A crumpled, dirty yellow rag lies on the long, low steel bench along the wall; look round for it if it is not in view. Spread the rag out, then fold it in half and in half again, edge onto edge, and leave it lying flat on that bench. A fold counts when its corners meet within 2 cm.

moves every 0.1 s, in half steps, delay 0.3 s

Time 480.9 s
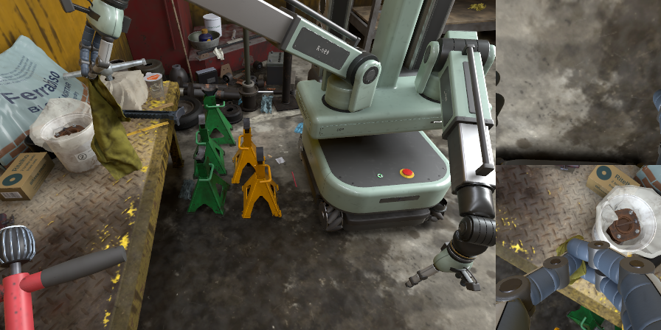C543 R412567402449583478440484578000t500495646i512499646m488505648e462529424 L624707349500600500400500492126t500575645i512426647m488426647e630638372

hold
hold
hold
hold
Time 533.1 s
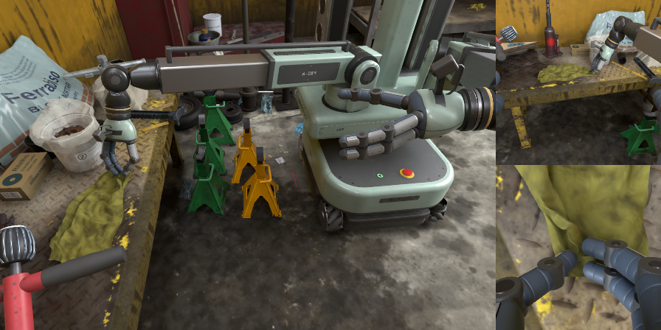C543 R406637397486593465404495526003t500491645i512511646m488511646e439583427 L536566348404518520520500598126t500575645i512426647m488426647e604562358

Ri500495500m500495500
Ri500494500m500495500
Rt500502499i500496499m500496499
Rt500508496i500494497m500495497
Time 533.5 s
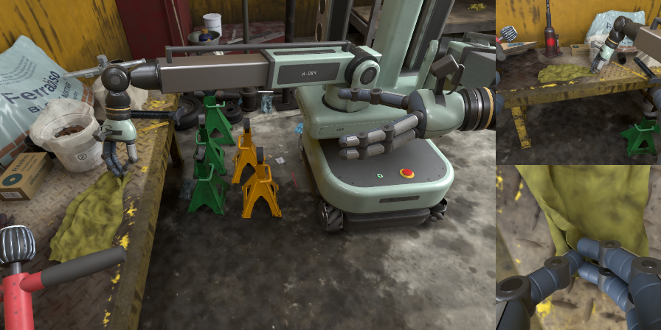C543 R406637397486593465404495526000t500496646i512507647m488506647e439583427 L536566348404518520520500598126t500575645i512426647m488426647e604562358

Rt500513494i500491495m500491496
Rt500516492i500489494m500489495
hold
Rt500513493
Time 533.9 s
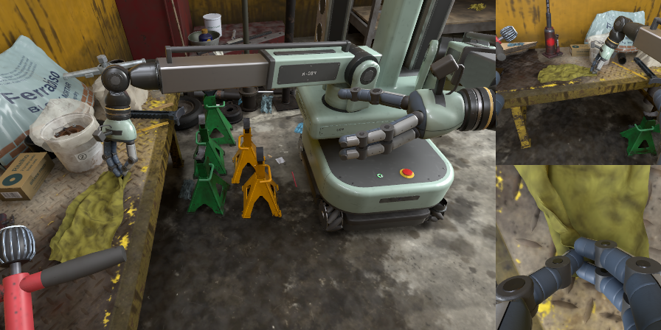C543 R406637397486593465404495526000t500496646i512505647m488504647e439583427 L536566348404518520520500598126t500575645i512426647m488426647e604562358

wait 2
R504494500t500514492i500489495m500488494
R509492501i500488495
R519486504
R526482506t500514492
R536482510
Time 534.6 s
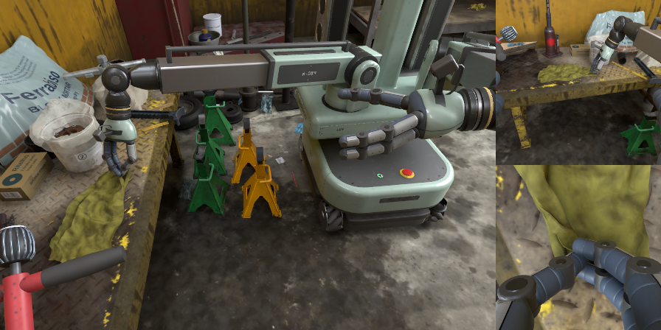C543 R407636397486593465404495526000t500499645i512503646m488504647e439583427 L536566348404518520520500598126t500575645i512426647m488426647e604562358

R541484510
R533488508
hold
hold
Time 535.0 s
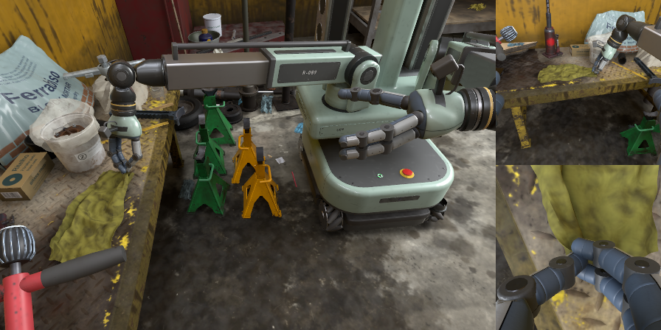C543 R411634398486593465404495526000t500500645i512503647m488504647e442582428 L536566348404518520520500598126t500575645i512426647m488426647e604562358

hold
hold
hold
hold
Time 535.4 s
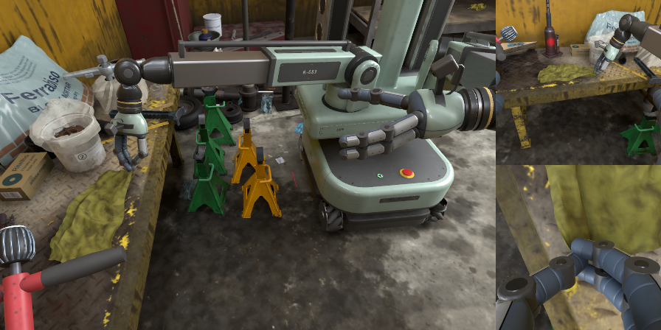C543 R414634399486593465404495526000t500500645i512502646m488504647e446581429 L536566348404518520520500598126t500575645i512426647m488426647e604562358

hold
hold
hold
hold
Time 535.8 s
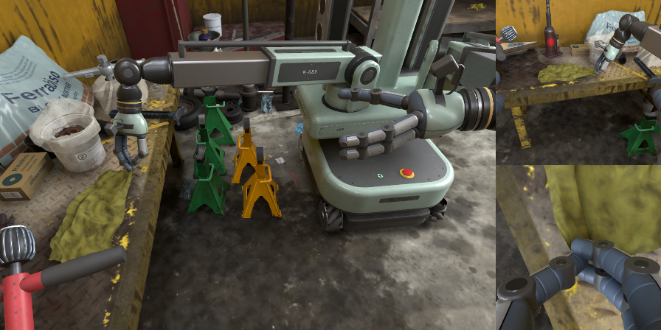C543 R414634399486593465404495526000t500500645i512502646m488504647e446581429 L536566348404518520520500598126t500575645i512426647m488426647e604562358

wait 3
R516494505
R530490508
R542488515
R547490518
R547496523
R545500526
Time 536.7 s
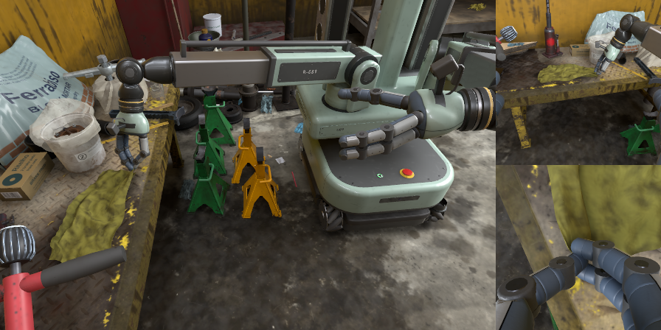C543 R416633400486593465404495526000t500500645i512502646m488504647e448580429 L536566348404518520520500598126t500575645i512426647m488426647e604562358

R540506530
R537512536
R532516537
R524516537
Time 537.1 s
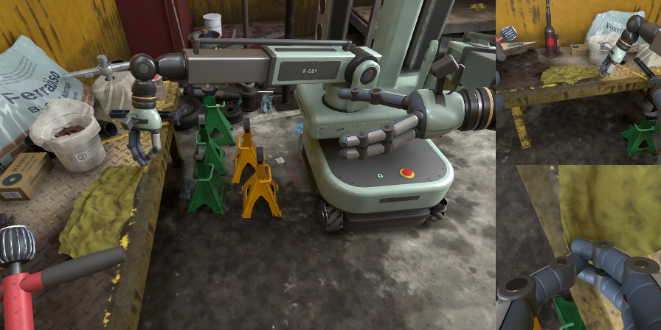C543 R424633403486593465404495526000t500500645i512502646m488504647e456580433 L536566348404518520520500598126t500575645i512426647m488426647e604562358

R517516535
R511514529
R506508517
R504502509
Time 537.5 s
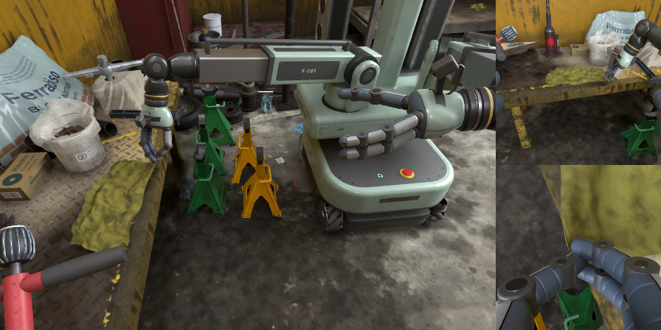C543 R429635409486592465404495526000t500500645i512502646m488504647e461583438 L536566348404518520520500598126t500575645i512426647m488426647e604562358

hold
hold
hold
R502502501t500513493i500490495
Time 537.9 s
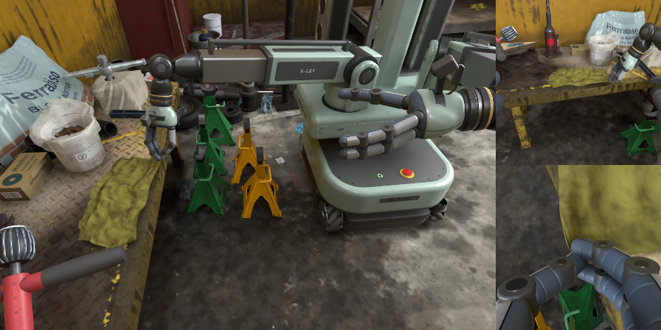C543 R430637413486592465404495526000t500500645i512502646m488504647e463584441 L536566348404518520520500598126t500575645i512426647m488426647e604562358

R504504505t500500498i500502499m500500499
R504504505t500477502i500518501m500522501
R504500505t500459501i500539500m500537500
R507496504t500459501i500539500
R509492505t500473499m500523499
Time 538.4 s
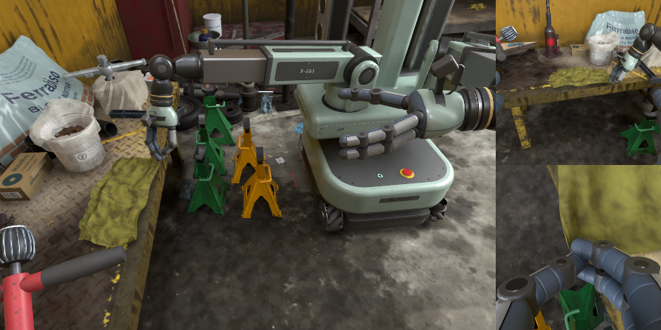C543 R430638413486593465404495526000t500499645i512502646m488504647e463585442 L536566348404518520520500598126t500575645i512426647m488426647e604562358

R509482508t500489499i500512499
R509470508i500504500
R507452504
R504442500
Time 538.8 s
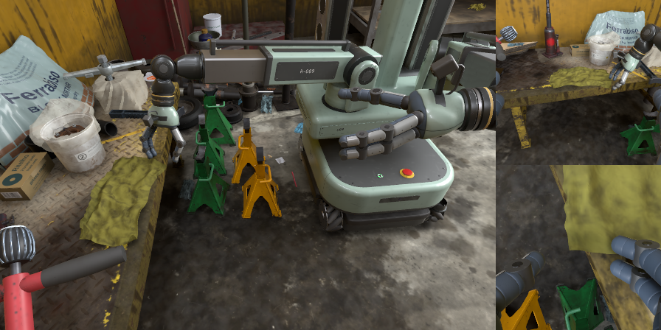C543 R431638414486593465404495526063t500459646i512539647m488538647e464585442 L536566348404518520520500598126t500575645i512426647m488426647e604562358

R504452498
hold
hold
hold
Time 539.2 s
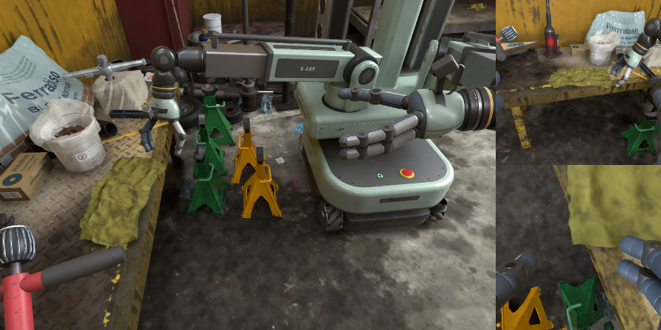C543 R432632415486593465404495526070t500456646i512543646m488543647e465580443 L536566348404518520520500598126t500575645i512426647m488426647e604562358

hold
R495478481492516502500t500494500i500506500m500506500
R488458458485532503500t500482500i500518500m500518500
R480438431476550505500i500519500m500519500
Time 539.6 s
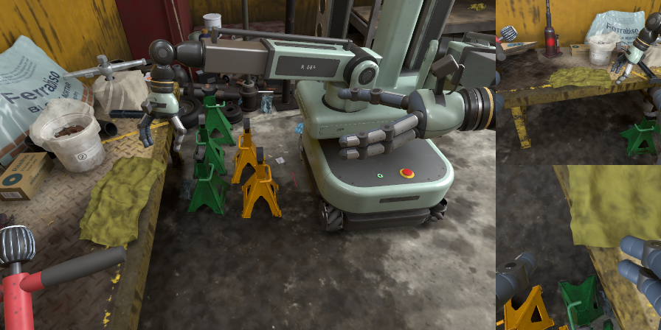C543 R433629415486593465404495526070t500456646i512543646m488543647e465577443 L536566348404518520520500598126t500575645i512426647m488426647e604562358

R473430412471562506500t500485500
R466430399470568512500
R462438394474568517500
R460446393476566521500m500501500
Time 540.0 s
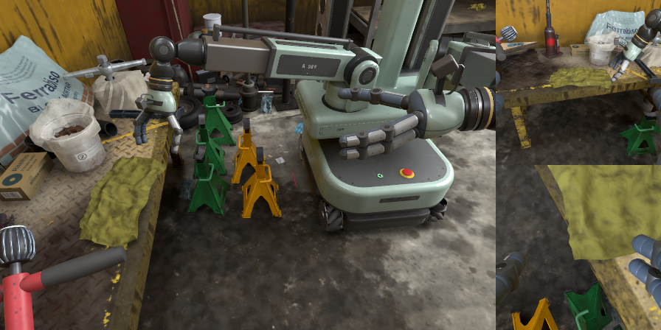C543 R431624409479590461409497541098t500442646i512557647m488556647e467575440 L536566348404518520520500598126t500575645i512426647m488426647e604562358

R459452395480560523500t500501500m500501500
R461462405482552522500
R465472422485544517500
R478484450491528511500
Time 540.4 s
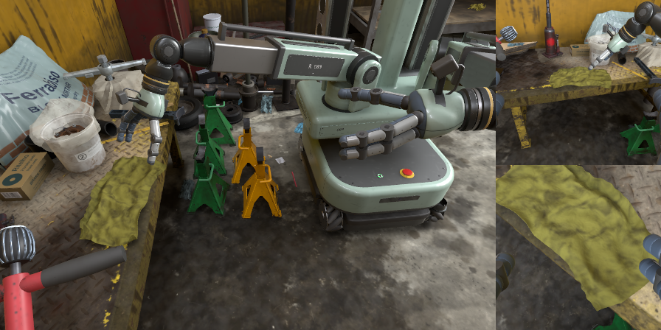C543 R424613392457581461431499573110t500435646i512563647m488562647e472570426 L536566348404518520520500598126t500575645i512426647m488426647e604562358

R490490473494514506500
hold
hold
hold
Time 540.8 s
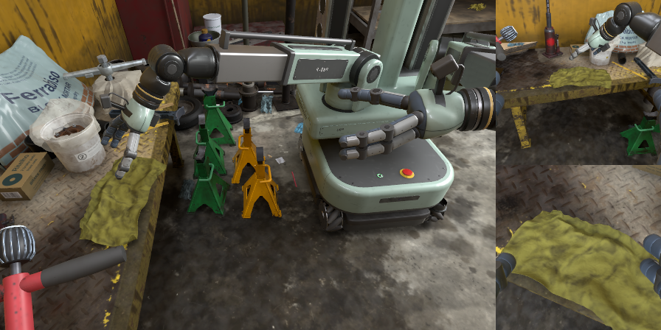C543 R417608379440573468453500588110t500436646i512563647m488563647e475570411 L536566348404518520520500598126t500575645i512426647m488426647e604562358

hold
R479510492504506509500t500512500i500488500m500488500
R459522483508510518500
R445534475511512525500i500488500m500489500
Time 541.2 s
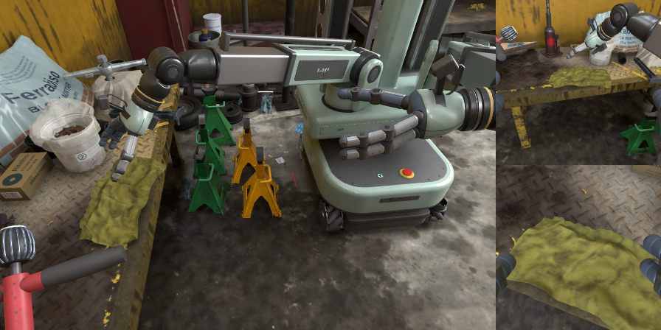C543 R417608377439572468455501589110t500436646i512563647m488563647e475570410 L536566348404518520520500598126t500575645i512426647m488426647e604562358

R446540473512514528500t500505499i500488500m500489500
R450544478513514529500t500504500i500488500m500488500
R457548479512516530500t500504500i500488500m500488500
R463552483512516530500t500507500i500488500m500488500
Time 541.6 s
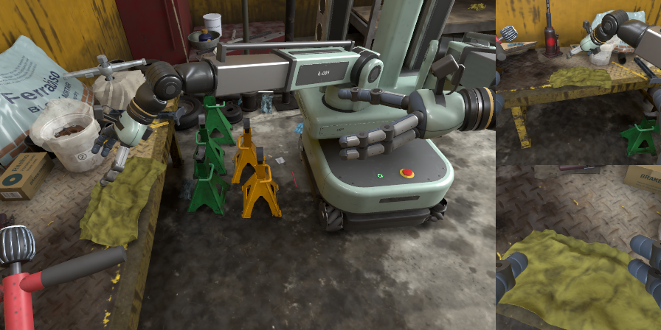C543 R410612375430567475460493591087t500447646i512551647m488551647e473575405 L536566348404518520520500598126t500575645i512426647m488426647e604562358

R470554487512514528500t500509500i500488500m500488500
R479554492508508521500t500509500i500488500m500488500
R484550495t500509500i500488500m500488500
R489546498501502505500t500511500i500488500m500488500
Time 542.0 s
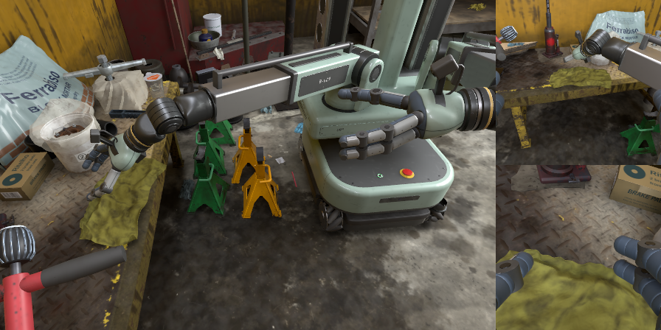C543 R402620372418556486471480593067t500453646i512536647m488537647e472587396 L536566348404518520520500598126t500575645i512426647m488426647e604562358

R494538499t500512500i500489500m500489500
R497524501t500512500i500495500m500494500
R500510500t500513500i500496500m500495500
Rt500504499m500498499
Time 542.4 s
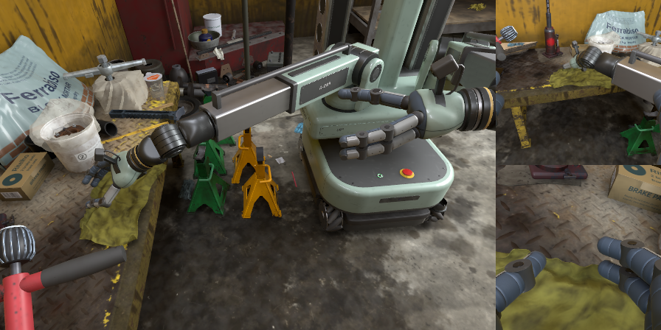C543 R399629371414550490475475594041t500465646i512522647m488523647e472598393 L536566348404518520520500598126t500575645i512426647m488426647e604562358

Rt500507498i500493498m500493498
Rt500505500i500499500m500499500
Rt500507498i500495498m500496499
Rt500513496i500492497m500492497
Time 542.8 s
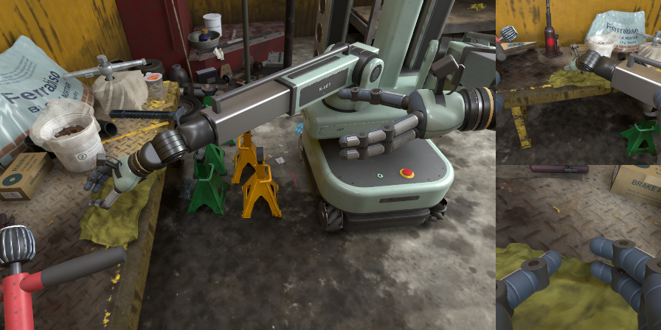C543 R399632371414550490475475594024t500477645i512517647m488517646e471601392 L536566348404518520520500598126t500575645i512426647m488426647e604562358

Rt500501501i500502501m500502501
hold
Rm500506502
hold
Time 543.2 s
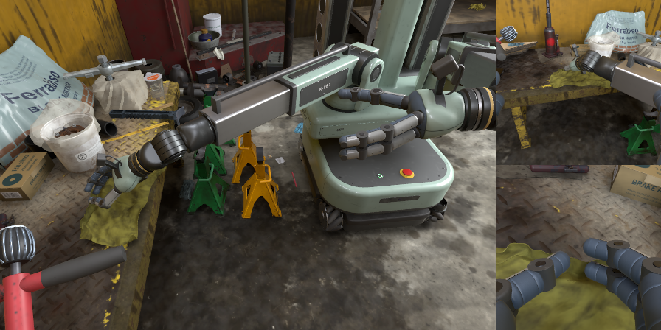C543 R399632371414550490475475594007t500487643i512511644m488511645e471601392 L536566348404518520520500598126t500575645i512426647m488426647e604562358

Rt500499500
Ri500501500
hold
R500498500
R491506499
R484516500
R482524499
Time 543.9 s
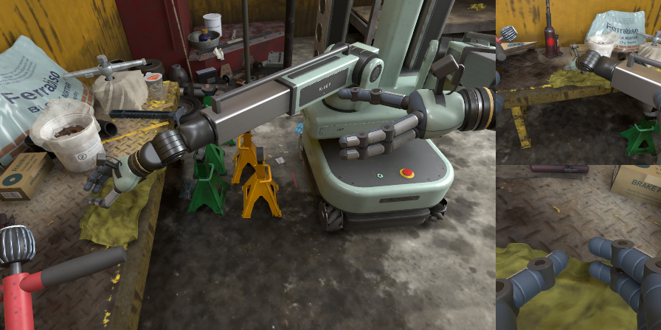C543 R399632371414550490475475594017t500482646i512517647m488517647e471601392 L536566348404518520520500598126t500575645i512426647m488426647e604562358

R482526499
R485524498
R487520499
R488514500
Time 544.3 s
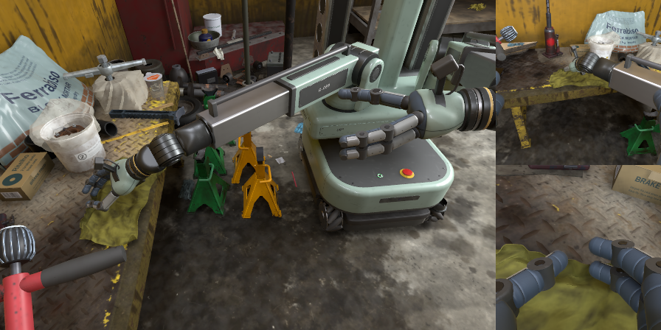C543 R396635371414550490475475594018t500482646i512517647m488517647e469603392 L536566348404518520520500598126t500575645i512426647m488426647e604562358

R491510499
hold
R498502499
hold
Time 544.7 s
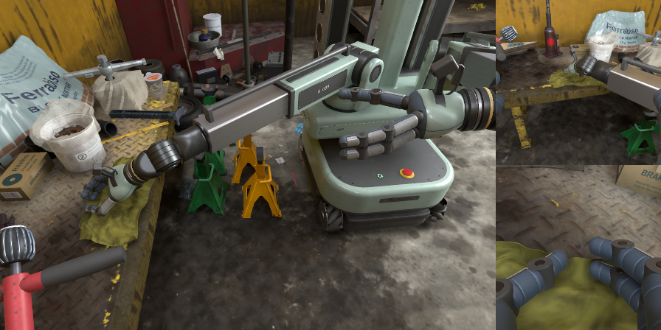C543 R394638371414550490475475594018t500482646i512517647m488517647e467606392 L536566348404518520520500598126t500575645i512426647m488426647e604562358

R500498500
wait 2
R499498497497504501500t500487500i500511500m500513500
R500498496494508499500t500473499i500523500m500524500
R501498491491510499500t500460499i500533500m500537499
R501500491491510499500t500442492i500538499m500539499
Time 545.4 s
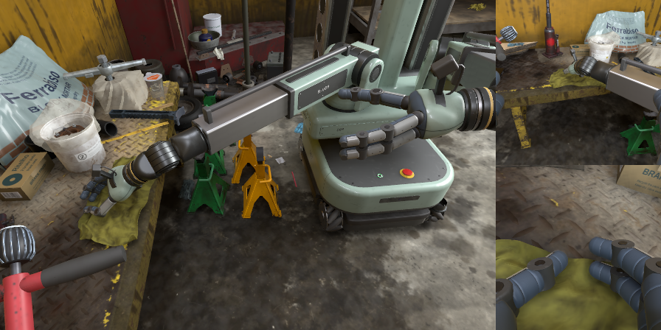C543 R393639371414550490475475594018t500482646i512517647m488517646e466607392 L536566348404518520520500598126t500575645i512426647m488426647e604562358

R502504489492508498500t500442488i500533499m500532499
R502508489494506499500t500454486i500522499
R502510489497506498500t500476490m500509500
R501506491498506499500t500493496
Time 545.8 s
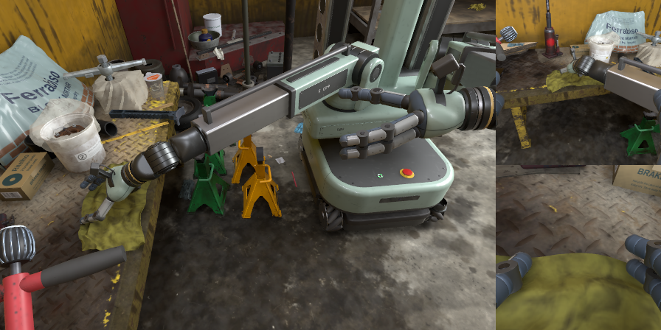C543 R393637370413550492480481596097t500441645i512554648m488556647e466607390 L536566348404518520520500598126t500575645i512426647m488426647e604562358

R501504491498506499500t500503503
R501502491t500508506
R501502491499504502500t500512508
R500502493499504502500t500515508
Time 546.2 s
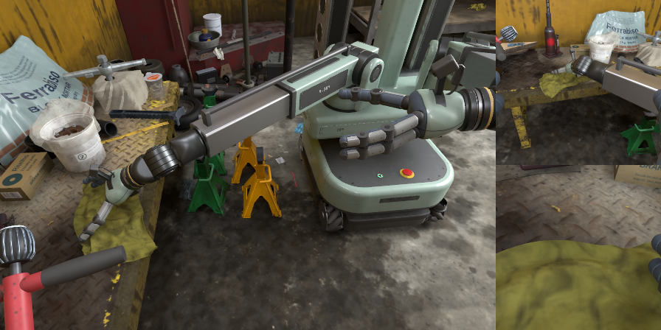C543 R393638368414550493484486598126t500408633i512570647m488570647e466607388 L536566348404518520520500598126t500575645i512426647m488426647e604562358

R500502493500504500500t500515508
R500502493500504500500t500512506
R500502493500504500500t500511505i500496501m500496501
R500502493500504500500t500512505i500493502m500493502
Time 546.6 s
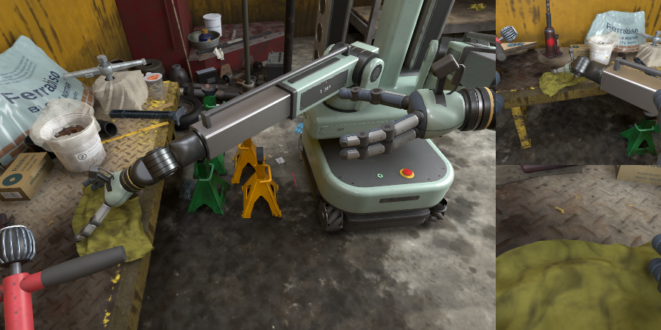C543 R393638367414550494486488598126t500419641i512570647m488570647e466607387 L536566348404518520520500598126t500575645i512426647m488426647e604562358

R500502493t500512504i500492502m500492502
R500502493500504500500i500495501m500495501
R500502493t500505501i500498500m500498500
R500502493t500501500i500501500m500501500
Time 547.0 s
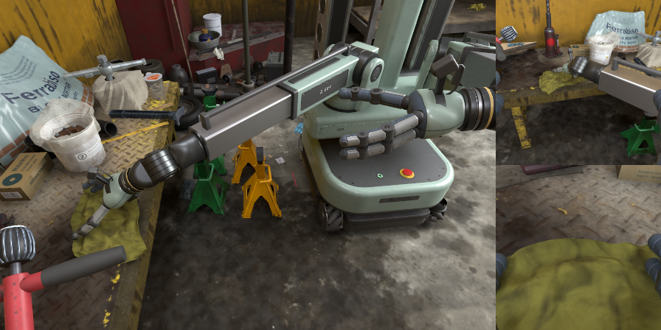C543 R393638366414550494488490599119t500430647i512566648m488566648e466607385 L536566348404518520520500598126t500575645i512426647m488426647e604562358

R501502494500502500500t500499499i500502499m500502499
R501502491t500498498
R501502491500504500500t500497498
R501500491t500498499i500500499m500500499
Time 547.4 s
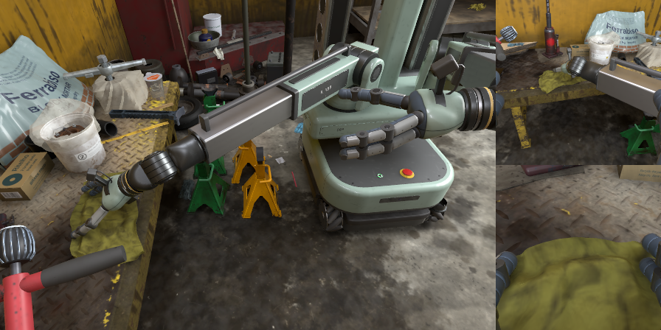C543 R393638364414550495489491599110t500436648i512563648m488563648e466607383 L536566348404518520520500598126t500575645i512426647m488426647e604562358

R501500491t500499499
R501500491500502500500
R501500491
R501498491
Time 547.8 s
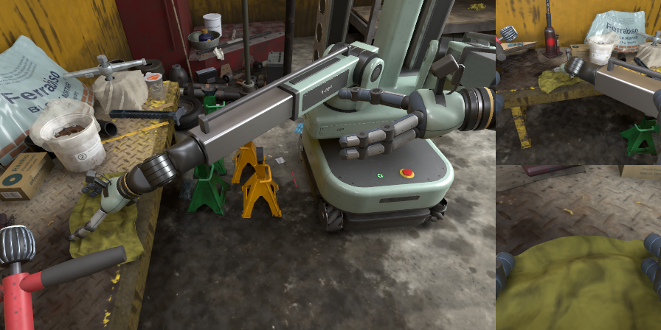C543 R393639363414550496491492599112t500435647i512563647m488564647e465607382 L536566348404518520520500598126t500575645i512426647m488426647e604562358

R502498489500500500500m500499500
R502498489
R501498491500502500500
R502498492i500499500
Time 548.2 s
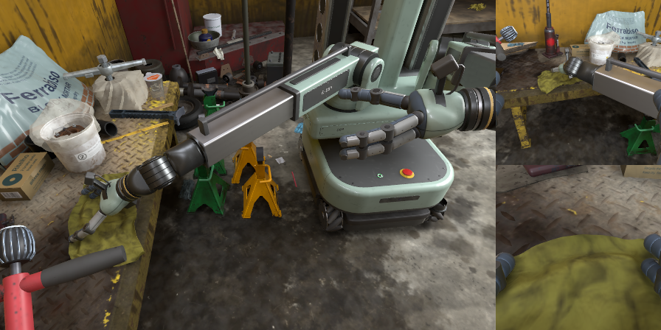C543 R393639362414550496492492599112t500435646i512563647m488564647e465607380 L536566348404518520520500598126t500575645i512426647m488426647e604562358

R502498492
R501498491
R500498493498502499500
R500498493
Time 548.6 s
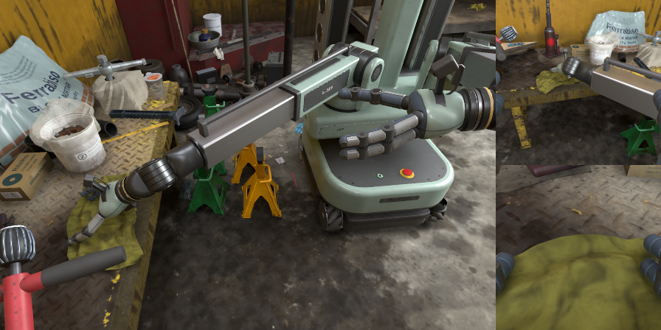C543 R393639360414550497492493599111t500435646i512563647m488563647e465607379 L536566348404518520520500598126t500575645i512426647m488426647e604562358

R500498493
R501498491
hold
R502498497499500502500
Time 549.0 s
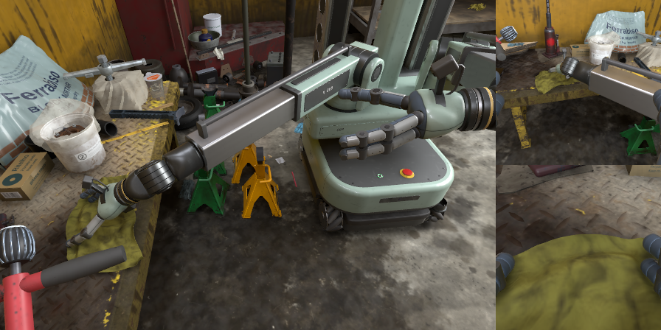C543 R393639359414551497493493600111t500435646i512563647m488564647e465607377 L536566348404518520520500598126t500575645i512426647m488426647e604562358

hold
hold
hold
hold
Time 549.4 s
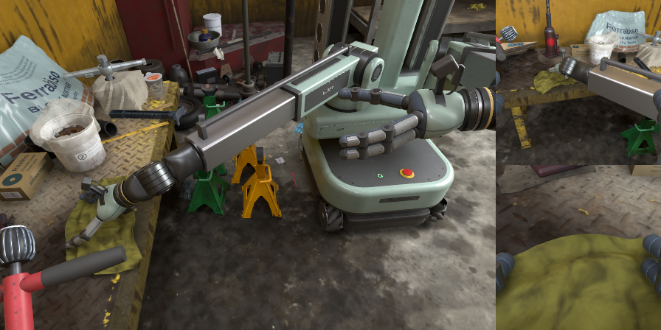C543 R393639358414550497493493600111t500435646i512563647m488564647e465607376 L536566348404518520520500598126t500575645i512426647m488426647e604562358

R501498503500502500500
R501498510499504497500
R501498519500504493500
R500498535499504490500
R501498547500502488500
R501496558499504486500
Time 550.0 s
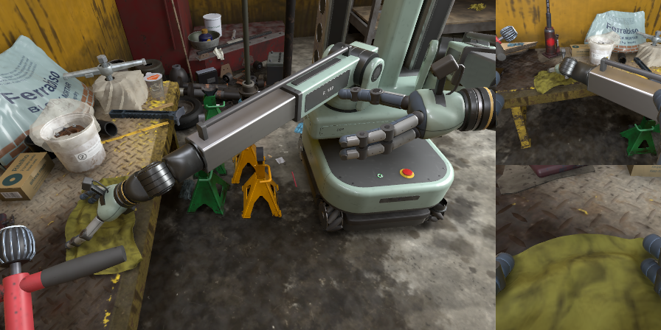C543 R394639358414550498494493600111t500434646i512563647m488563647e465607376 L536566348404518520520500598126t500575645i512426647m488426647e604562358

R500496563498504483500
R500496567499504481500
R500498567499504481500
R500498563499504481500
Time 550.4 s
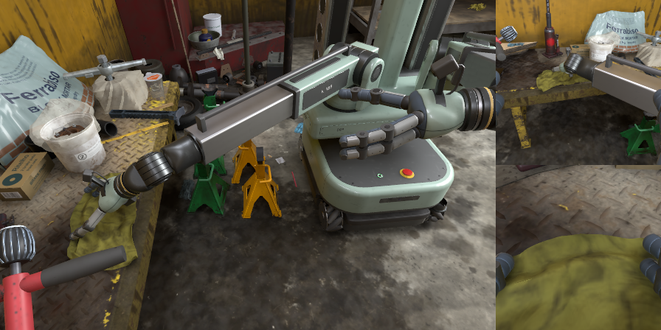C543 R394639365417556500495494600111t500434646i512563647m488563647e464604381 L536566348404518520520500598126t500575645i512426647m488426647e604562358

R501498558498504483500
R501498549499504486500
R500498539499502490500
R499500525
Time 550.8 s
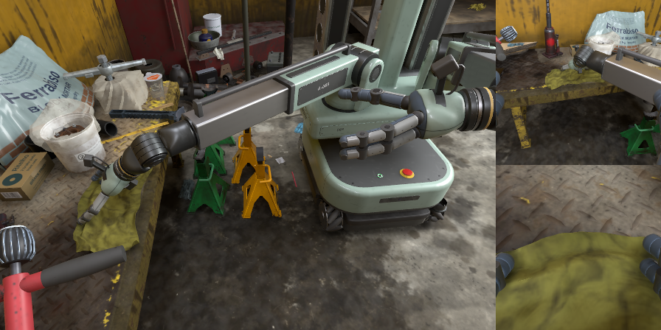C543 R394639376423564502497494600111t500434646i512563647m488562647e461600390 L536566348404518520520500598126t500575645i512426647m488426647e604562358

hold
hold
R501500503498502499500
hold
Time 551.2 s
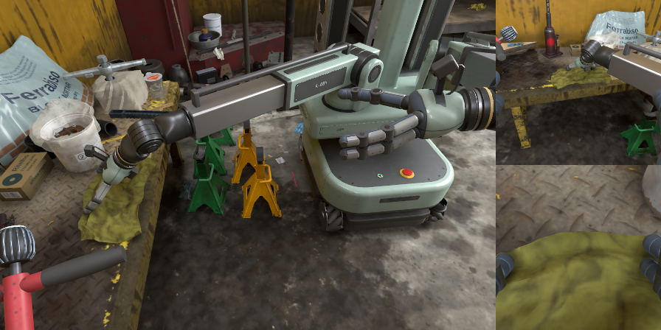C543 R394639383428569502498494600111t500434646i512563647m488562647e459597395 L536566348404518520520500598126t500575645i512426647m488426647e604562358

hold
hold
R500492500
R502482501
R506458501
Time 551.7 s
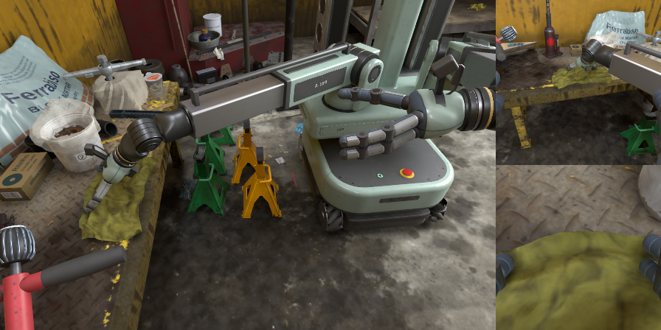C543 R394639384428570503498494600111t500434646i512563647m488562647e459597396 L536566348404518520520500598126t500575645i512426647m488426647e604562358

R513434501t500496500i500506500m500506500
R525414496t500495500i500507500m500507500
R535408492
R529428494
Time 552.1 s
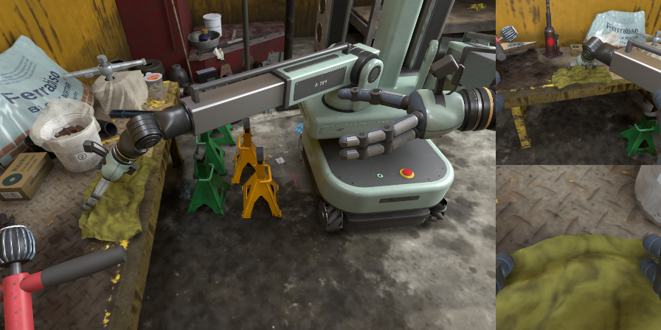C543 R394635384428570503499495600111t500434646i512563647m488563647e459595396 L536566348404518520520500598126t500575645i512426647m488426647e604562358

hold
hold
hold
hold
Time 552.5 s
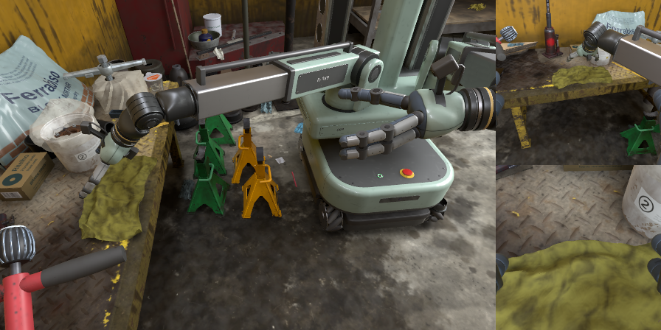C543 R399622383428570503499495600123t500429646i512570647m488570647e463584396 L536566348404518520520500598126t500575645i512426647m488426647e604562358

R503496499
hold
hold
R503496499
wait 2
R503496483501496505500t500512500i500489500m500489500
R506498466504492509500
R507500453506488513500t500510499i500490499m500490499
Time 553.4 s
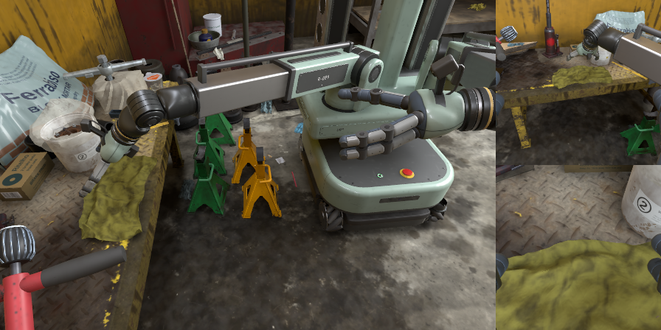C543 R400622383428570503499495600123t500429646i512570647m488570647e464582395 L536566348404518520520500598126t500575645i512426647m488426647e604562358

R508502451505486515500t500506499i500490499m500490499
R507502453505486515500t500505500i500489500m500489500
R506504457505486515500t500505500i500488500m500488500
R506504462504488516500t500506500i500488500m500488500
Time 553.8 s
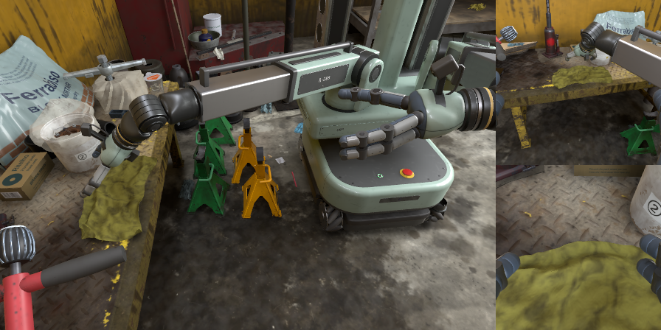C543 R400622378426567501495493600101t500441646i512559647m488559647e466584392 L536566348404518520520500598126t500575645i512426647m488426647e604562358

R506506466504488516500t500508500i500488500m500488500
R506508471505488515500t500508500i500488500m500488500
R503510474506488513500t500509500i500488500m500488500
R500516477504492509500t500509500i500488500m500488500
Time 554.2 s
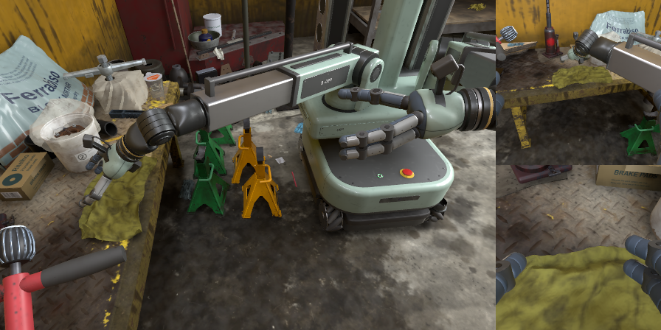C543 R401622371420560497488489599082t500446646i512546647m488546647e469588388 L536566348404518520520500598126t500575645i512426647m488426647e604562358

R498524480t500509500i500488500m500488500
R496530484t500511500i500488500m500488500
R494530487t500512500i500493500m500490500
R495518493t500512500i500495500m500495500
